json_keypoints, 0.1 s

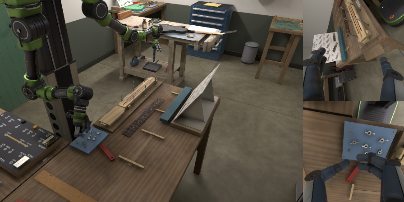R 326 -256 961, 0 0 -100, -23 97 0, 13, tips 0 -16 130, 12 15 131, -12 15 131. L 262 714 1049, 47 -71 -52, -47 30 -83, 126, tips 0 75 145, 12 -74 147, -12 -74 147. Base. Camera 1050 -846 1787, -38 73 -57, 88 48 2
{"right": {"points": [325.9, -256.6, 1080.5, 330.3, -272.6, 960.5, 322.6, -240.2, 960.5], "thumb": [0.0, -15.8, 129.6], "index": [11.5, 14.6, 130.5], "middle": [-11.5, 14.6, 130.7]}, "left": {"points": [205.9, 800.0, 1111.7, 227.4, 736.1, 988.5, 296.4, 692.5, 1109.7], "thumb": [0.0, 75.2, 145.4], "index": [11.5, -74.1, 146.5], "middle": [-11.5, -74.1, 146.5]}, "base": [0.0, 0.0, 0.000]}

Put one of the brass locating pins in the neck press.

{"right": {"points": [327.0, -272.0, 1054.0, 330.2, -289.5, 934.2, 324.6, -257.2, 933.8], "thumb": [0.0, -15.7, 129.6], "index": [11.5, 14.7, 130.5], "middle": [-11.5, 14.2, 130.7]}, "left": {"points": [206.4, 800.1, 1111.6, 227.8, 736.1, 988.4, 296.8, 692.6, 1109.6]}, "base": [0.1, 0.2, 0.000]}
